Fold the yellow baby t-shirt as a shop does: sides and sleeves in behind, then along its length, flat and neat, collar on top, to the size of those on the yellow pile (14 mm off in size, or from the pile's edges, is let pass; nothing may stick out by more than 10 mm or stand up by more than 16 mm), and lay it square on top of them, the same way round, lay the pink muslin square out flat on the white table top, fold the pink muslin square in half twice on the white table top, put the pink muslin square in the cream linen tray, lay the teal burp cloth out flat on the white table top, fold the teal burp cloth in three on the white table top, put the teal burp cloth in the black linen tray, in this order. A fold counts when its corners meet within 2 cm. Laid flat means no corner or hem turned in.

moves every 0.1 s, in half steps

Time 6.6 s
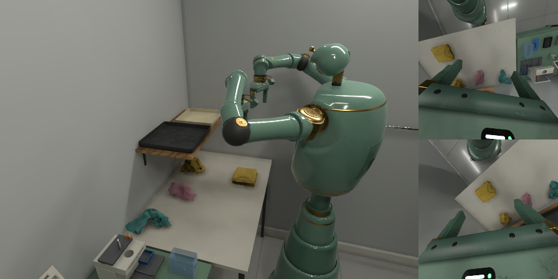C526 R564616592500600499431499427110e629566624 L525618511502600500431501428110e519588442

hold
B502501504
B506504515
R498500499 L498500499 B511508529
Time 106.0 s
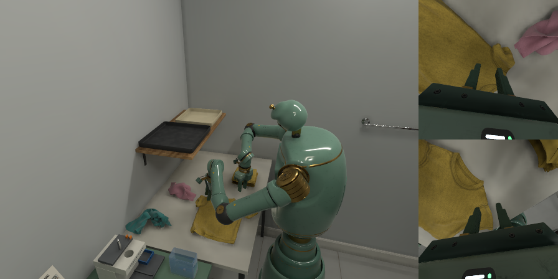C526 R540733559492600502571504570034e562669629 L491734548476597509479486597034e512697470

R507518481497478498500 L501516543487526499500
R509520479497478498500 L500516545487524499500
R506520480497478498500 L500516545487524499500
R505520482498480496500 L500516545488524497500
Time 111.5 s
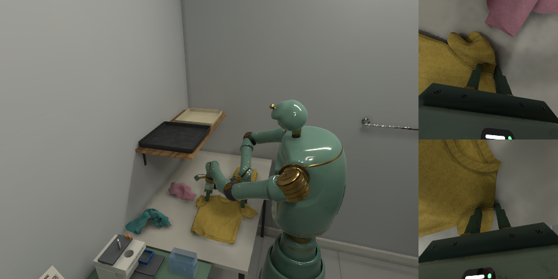C526 R542754551497600497547505588030e560681621 L490754567481598496514506599029e523691501

hold
R502504501500500500495 L500504500500500500495
hold
R502504501500500500494 L500502500500500500495
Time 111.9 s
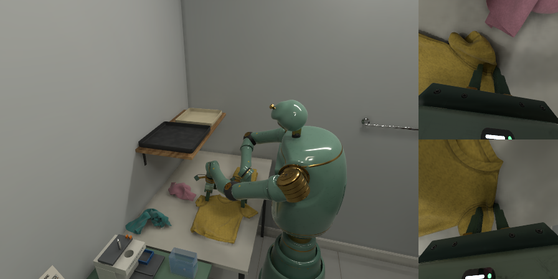C526 R542754551496600496547505588025e560681622 L490754567481598496514507599024e523691502

hold
R502504501501500498496 L500504500503500499496
hold
R501504503501500498496 L500504500500500500495
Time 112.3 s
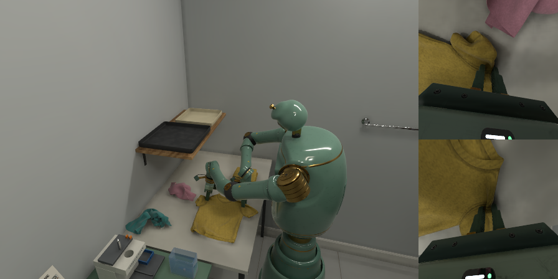C526 R542754551496600496547505588016e560681622 L490754567481598497514506599016e522691501

hold
R501504503500500500496 L500504500500500500497
hold
R502504501503502499497 L500504500500500500497
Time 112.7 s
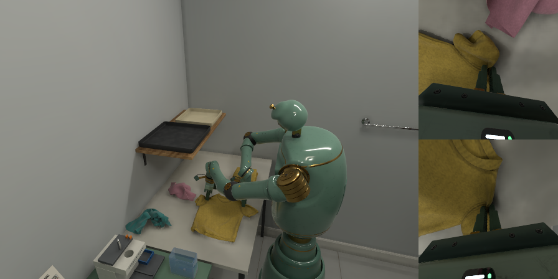C526 R542754551496600496546506588007e560681622 L490754567481598496514506599007e523691501

hold
hold
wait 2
L502504501500500500490
hold
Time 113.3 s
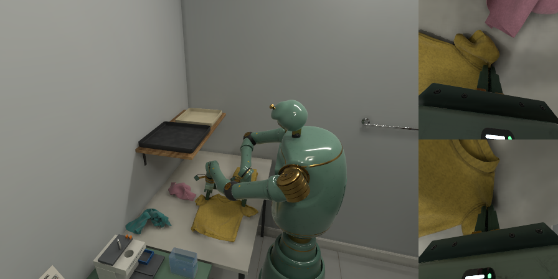C526 R542754551496600497547505588003e560681621 L490754567481598496514507599003e523691502

hold
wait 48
R501496498500498500500 L500498496503500499500
R500488496500496500500 L499490490504500500500
R498480492503496499500 L497482486
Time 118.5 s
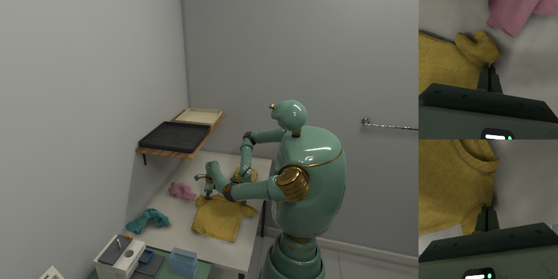C526 R542753551496600496546505589003e559681621 L489753566481598498514505599003e521692499

R499474487503496499500 L497476486503500502500
R499472487503494499500 L498472484505500503500
R497472486503494499500 L499470483504498500500
R497470486503494499500 L498470482504498500500
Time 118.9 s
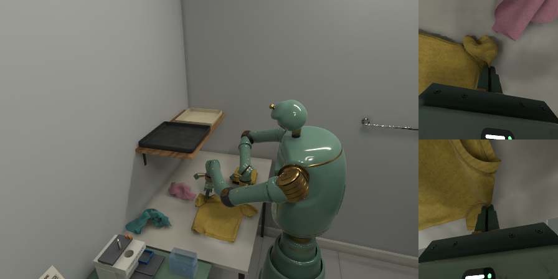C526 R541747548497600498543503590003e556677619 L489747563479598500514502599003e518693493

R497468486502492501500 L496468483506498502500
R498468489504492500500 L498468482505500503500
R499466490504492500500 L499468480505500503500
R500466493503492499500 L497468479506498502500
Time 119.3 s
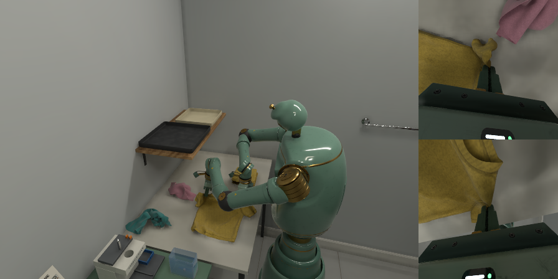C526 R541740545496600501538501593003e552673616 L488741559477597504513499599003e515694486

R500468496503490499500 L497468479506498502500
R501470498504490500500 L496470476506496502500
R501470498503488502500 L497470472504492500500
R501470498502484501500 L500470467504488500500
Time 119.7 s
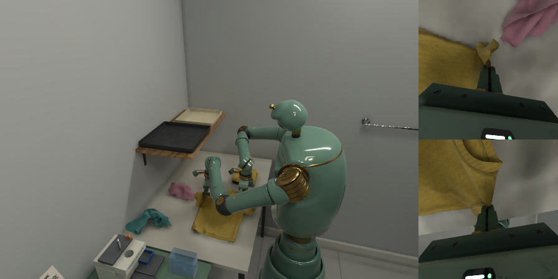C526 R541734545495600503530499595003e550667615 L487734554476597508510494599003e512693479

R503470499502480501500 L501470462504486500500
R503468499503478502500 L501470458504484500500
R504468498503478502500 L502470456504482500500
R503468499503476502500 L503468454506482502500
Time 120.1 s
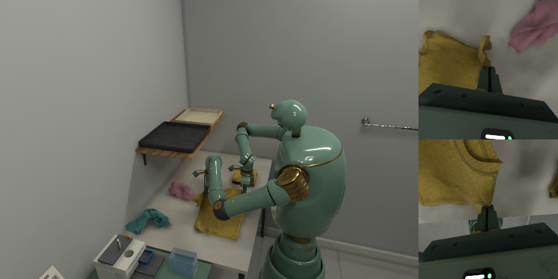C526 R541727545494600504515497599002e548661614 L488728545474596509498490600003e509692470

R502468501503474502500 L506468454506482502500
R500468500503472502500 L507468452506480502500
R501468498503470502500 L505468451506478502500
R501466498503470502500 L504468453506478502500
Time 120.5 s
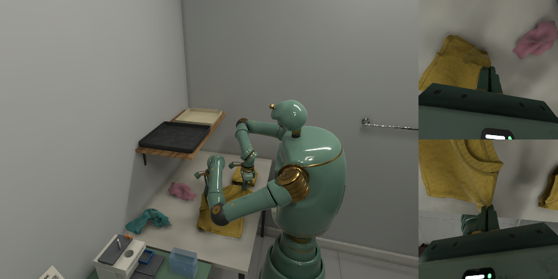C526 R541720545491599504495495600002e547654614 L489721535470595510484485598003e506690460

R503466499503472502500 L508468455507478500500
R500466500503472502500 L509466456507478500500
R500466500505472503500 L508466458506478502500
R501466498504472505500 L509466460506478502500
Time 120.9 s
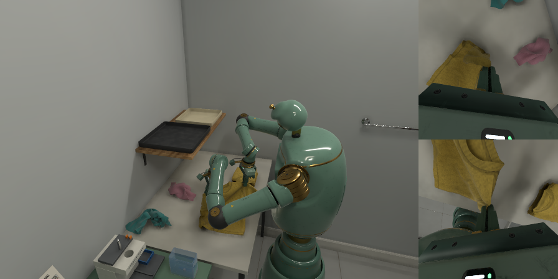C526 R541713544488599505474492596002e547647613 L490714526468594510470479593003e504684451

R501466498503474502500 L509466463506478499500
R497464501504476500500 L509462468505478496500
R494462501504474500500 L511460469503478495500e491460477
R492460502504474500500 L513458468504478493500
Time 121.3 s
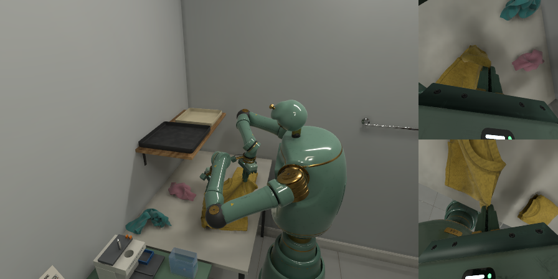C526 R541706544485599505456489589002e548640613 L492706519468594509455476586003e502676444

R488458504504472500500 L515456469504476493500
R485454505504472500500 L514456471504474493500
R482454505504472500500 L516454472504472491500
R480454506507472500500 L517452470504472491500
